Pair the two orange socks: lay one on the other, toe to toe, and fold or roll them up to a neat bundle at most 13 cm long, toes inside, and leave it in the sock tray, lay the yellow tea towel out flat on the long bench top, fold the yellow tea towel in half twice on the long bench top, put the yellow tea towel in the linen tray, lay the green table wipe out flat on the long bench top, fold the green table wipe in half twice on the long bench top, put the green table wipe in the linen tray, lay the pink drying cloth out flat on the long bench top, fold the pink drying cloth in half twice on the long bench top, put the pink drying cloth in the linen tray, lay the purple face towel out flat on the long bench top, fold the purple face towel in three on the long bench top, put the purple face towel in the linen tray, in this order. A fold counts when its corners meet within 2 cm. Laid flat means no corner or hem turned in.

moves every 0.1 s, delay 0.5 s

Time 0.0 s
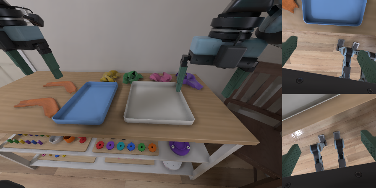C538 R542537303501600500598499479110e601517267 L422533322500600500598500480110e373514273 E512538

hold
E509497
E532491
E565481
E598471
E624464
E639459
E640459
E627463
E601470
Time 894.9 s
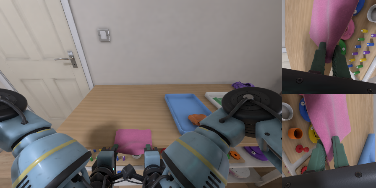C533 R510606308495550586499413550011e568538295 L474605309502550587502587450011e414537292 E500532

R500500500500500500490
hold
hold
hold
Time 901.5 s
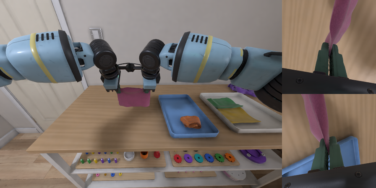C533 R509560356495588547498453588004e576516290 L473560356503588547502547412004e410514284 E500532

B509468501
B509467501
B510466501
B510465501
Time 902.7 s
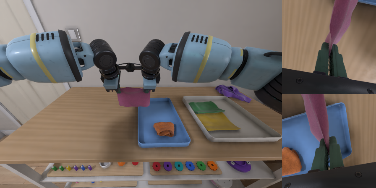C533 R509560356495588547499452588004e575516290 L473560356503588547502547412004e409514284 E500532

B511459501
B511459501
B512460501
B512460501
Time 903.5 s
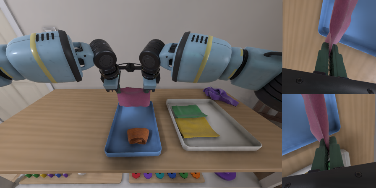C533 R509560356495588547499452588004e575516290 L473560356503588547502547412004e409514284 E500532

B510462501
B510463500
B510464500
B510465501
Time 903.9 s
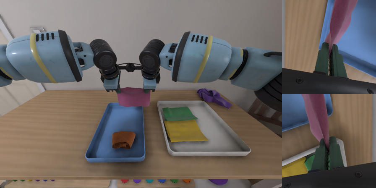C533 R509560356495588547498452588004e576516290 L473560356503588547502547412004e410514284 E500532

B510465501
B509467501
B509468501
B508470501
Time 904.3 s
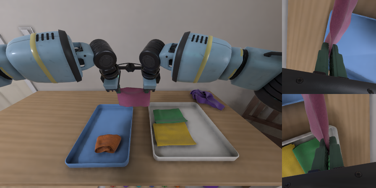C533 R509560356495588547499452588004e576516290 L473560356503588547502547412004e409514284 E500532

B508471501
B508473500
B507474500
B506476500
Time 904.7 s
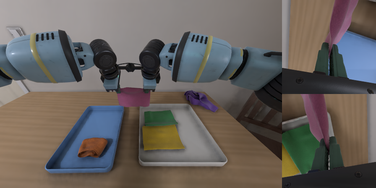C533 R509560356495588547498453588004e575516290 L473560356503588547502547412004e409514284 E500532

B506478501
B506479501
B506481501
B505483500
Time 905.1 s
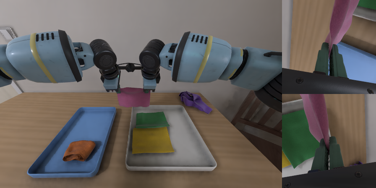C533 R509560356495588547498453588004e576516289 L473560356503588547502547412004e409514284 E500532

B504485500
B503487500
B503490500
B502492500
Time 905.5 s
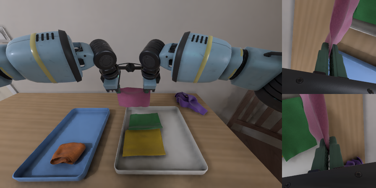C533 R509560356495588547499453588004e575516289 L473560356503588547502547412004e409514284 E500532

B502493500
B501495500
hold
hold
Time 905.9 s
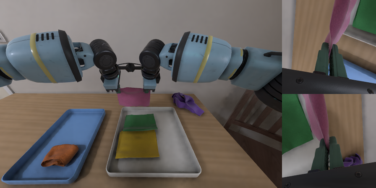C533 R509560356495588547499452588004e575516290 L473560356503588547502547412004e409514284 E500532

hold
hold
hold
hold
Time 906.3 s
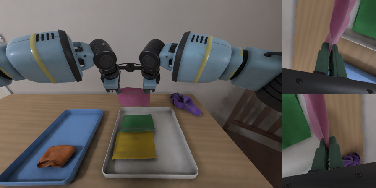C533 R509560356495588547499453588004e575516289 L473560356502588547502547412004e409514284 E500532

hold
R502503498 L502504498
R504507495 L505508495
R506512492 L507512492
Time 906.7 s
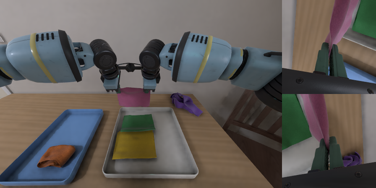C533 R509560356495588547498453588004e575516290 L473560356503588547502547412004e409514284 E500532

R506514491 L507513490
R505515489 L505514489
R504514488500501500500 L504515488
R503513486 L503515487500501500500
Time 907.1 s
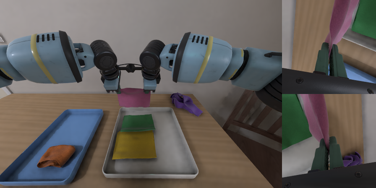C533 R510561355495588547498452588004e577517289 L474562355503588547502547412004e410514284 E500532

R503514486 L502514487
R501515486 L501513486
R500515485e504501499 L501513485e496500498
R500512484 L500512484
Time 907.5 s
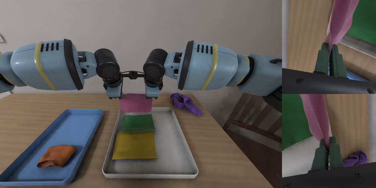C533 R512567350496588548499452588004e582519289 L476568351503588547502547412004e409516285 E500532

R501509483 L500510483
R501507483 L499508483
R501507482 L499507483
R500505481 L500506482
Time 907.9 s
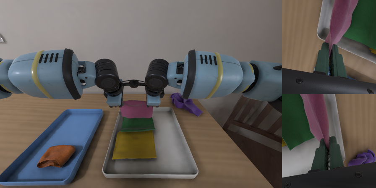C533 R513573344496588548499452588004e585520289 L477574344503588547502547412004e406517284 E500532

R500504480 L501505480
R500504480 L501504480e497496497
R500505481 L501504481
R500505482 L500505482
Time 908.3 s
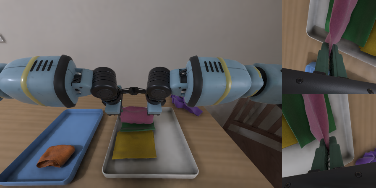C533 R513577335496588548499452588004e588520288 L477577336503588547501547412004e404517283 E500532

R500506483e501497499 L500507482
R500507482 L500508481
R499508482 L500508482
R499510482 L500509483
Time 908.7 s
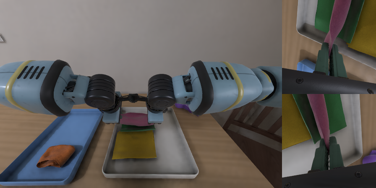C533 R513579327496588548499452588004e589520287 L477579328503588547502547412004e402516282 E500532

R499510483 L500509484
R500511484 L500510484
R500511484 L499511483500500500500
R500512485 L499512484
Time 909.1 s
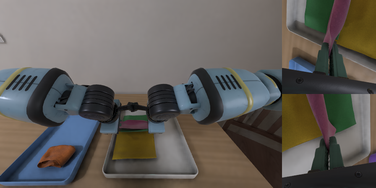C533 R513582321496588548499452588004e590520287 L477583321503588547501547412004e401518282 E500532

R500513485501500499500e496502502 L499513485501500500500
R500514485 L500513485e504502503
R500513486501500500500 L501513485
R500513486 L501513486501500500500
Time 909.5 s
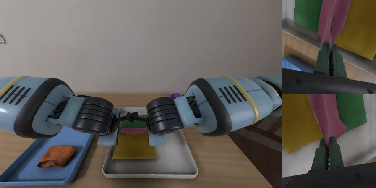C533 R513587313496588548499452588004e589522288 L477587314503588548501548412004e400519282 E500532

R501515487501500500500 L500515486
R500510491 L500510490501500500500
R500507493 L500507493
hold
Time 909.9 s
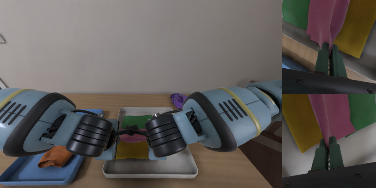C533 R513594308496587549499451587004e587524289 L477594308503587549501549413004e402522284 E500532

R500501499
L500500500
hold
R500500500500500500514 L500500500500500500514
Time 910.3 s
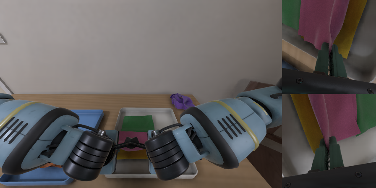C533 R513598303496586550499450586004e586527291 L477599303503586550501550413004e403525285 E500532

R500500498500500500510 L500500499500500500510
R500499496500500500517 L500499497500500500520
R500498495 L500498495
R500497495500500500518 L500496495500500500518
R500496495 L500496496
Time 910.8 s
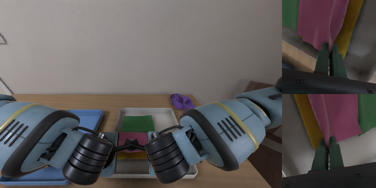C533 R513599303496586550499450586010e586527291 L477599303503586550501550414006e403525285 E500532

R500495495 L500496496
R499495496 L500495497
R499493497 L500492498
R500487498 L500486499
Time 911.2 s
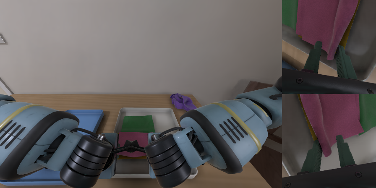C533 R513598301496586550499450586036e586527291 L477598301503586550501550414036e403524285 E500532

R501482499499500500500 L500482500
R501485503497500500500 L500486502497500500500
R501491506493500500500 L499493506493500500500
R501494509489501500500 L498495510489500500500
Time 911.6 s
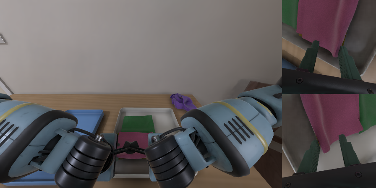C533 R513595299496586550499450586036e585525290 L477595300503586550501550414036e403523285 E500532

R501493511487501500500 L498493511487500500500
R501493512486501500500 L499492511486501500500e496497497
R502493511487500500500 L499493510487501500500
R501494508490500500500 L499495508490501500500
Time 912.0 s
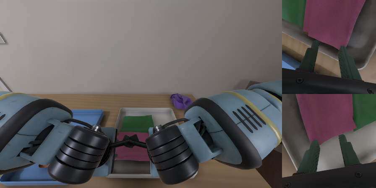C533 R513589300496589546499454589036e588522289 L477590301503589546501546411036e401520283 E500532

R501497505493500500500 L499497505493500500500
R500498502 L499497503
L500499501499500500500
hold
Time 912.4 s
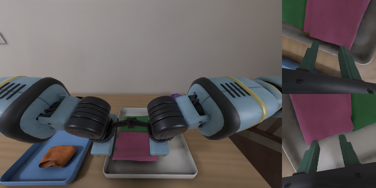C533 R513586305497596527500473596036e591523288 L476587306503596528501528404036e399520282 E500532

hold
L500507503495500500500
L500514507490500501500
L500517508487500502500
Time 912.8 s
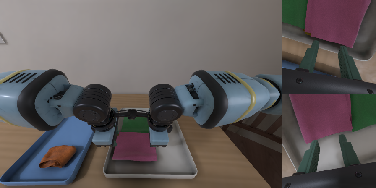C533 R514585306497598521500479598036e591524288 L476586307503598521500521402036e399520282 E500532

L500517507487500502500
L500517506488500502500
L500517505489500501500e512511508
Re500497499 L500518504491500501500
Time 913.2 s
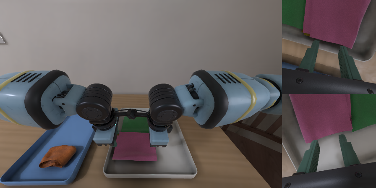C533 R514585306497598521500479598036e591524288 L476589308503599514500514401036e400523283 E500532

L500518503493500500500
R500500500 L500513502496500500500
L500508501
L500505500
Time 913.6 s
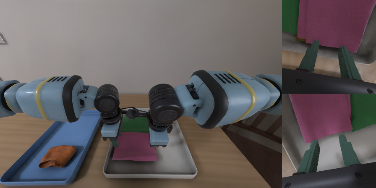C533 R514585306497598521500479598036e591524288 L476596311500600495500495400036e405528287 E500532

L500503500
L501501501
L502501503
L502500504
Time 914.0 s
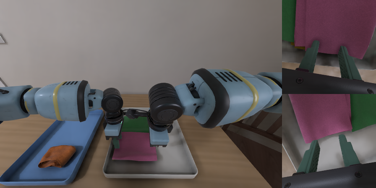C533 R514585306497598521500479598036e591522288 L476602312500599488500488401036e407532288 E500532

L501500504
L501501503
L502501503
hold
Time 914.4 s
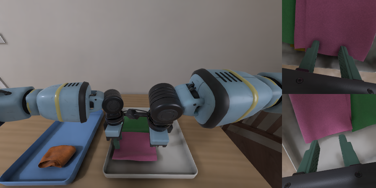C533 R514585306497598521500479598036e591522288 L476602312499599488500488401036e407532289 E500532

hold
hold
hold
L499498497496500500512
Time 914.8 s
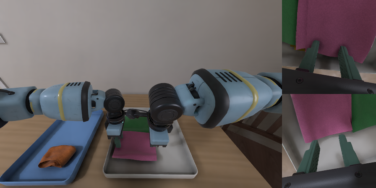C533 R514585306497598521500479598036e591522288 L477602314499599488500488401036e408533289 E500532

L499496495492500500527
L500495493490500500500
L500495492489500500519
L500496492492500500500e503499501
L500498493
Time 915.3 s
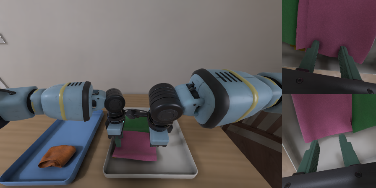C533 R514585306497598521500479598036e591522288 L477602313499599485500485401053e408533289 E500532

L500501495504500500500
L499504498509500500495
L500505500509500500500
L500504501506500500495
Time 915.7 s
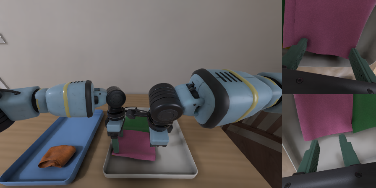C533 R514585306497598521500479598036e591522288 L477600310500596472500472404079e410533290 E500532

L500503502505500500500
L500502502504500500497
L500502502504500500500
L500502502505500500496
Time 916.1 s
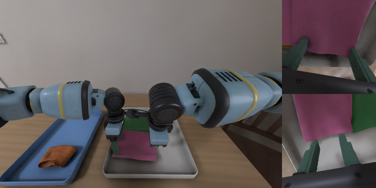C533 R514585306497598521500479598036e591522288 L477601309500598482500482402074e408532289 E500532

L500503502506500500500
L499503501506500500500
hold
L500501501
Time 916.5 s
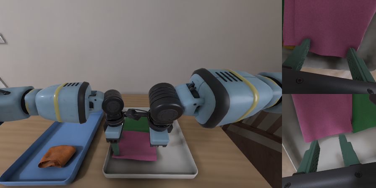C533 R514585306497598521500479598036e591522288 L477602310500599489500489401063e407531288 E500532

hold
hold
L500501500495500500500
L500501500489500500507e506503503
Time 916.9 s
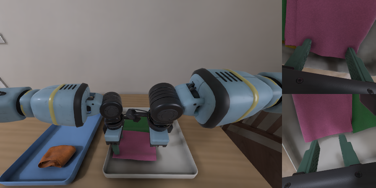C533 R514585306497598521500479598036e591522288 L476603310500600496500496400063e405531288 E500532

L500499499486500500500
L500498497486500500512
L500499496488500500500
L500501496492500500504
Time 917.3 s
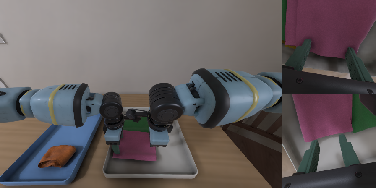C533 R514585306497598521500479598036e591522288 L477603311500600491500491400063e406532288 E500532

L500503495498500501500
L500505495502500501500
L500506496505500500500
L500507498507500500495
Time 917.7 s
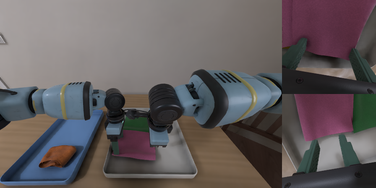C533 R514585306497598521500479598036e591523288 L477601310500597476500476403078e409534290 E500532

L500507499505500500500
L499506500502500500493
L499505500
L499504501499500501496
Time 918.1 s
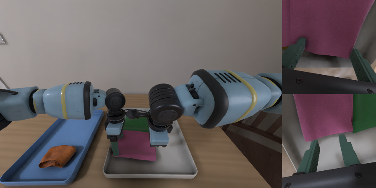C533 R514585306497598521500479598036e591523288 L477602309500598479500479402082e408533289 E500532

hold
L500504501499501500496
L499504502
L499504502500500500500
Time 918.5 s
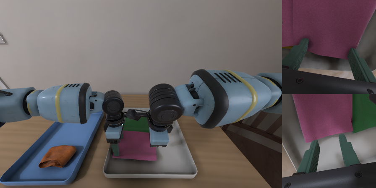C533 R514585306497598521500479598036e591523288 L477603309500599486501486401073e407533289 E500532

hold
L500504500
hold
hold
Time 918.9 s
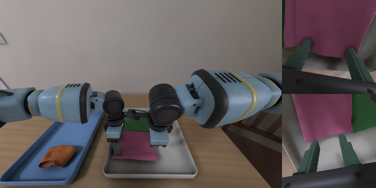C533 R514585306497598521500479598036e591523288 L477603310500599486500486401064e407533289 E500532

hold
L499503498495500501506
L499501497492500501515
L499501496493500500500e504502502
L499502496495500500507
L499504495499500500500
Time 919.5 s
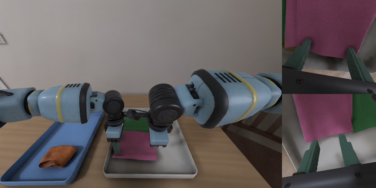C533 R514585306497598521500479598036e591523288 L477603311500599487500487401064e407533289 E500532

L499506495503500500500
L499506496506500500500
L499507497507500501494
L500506499506500501500
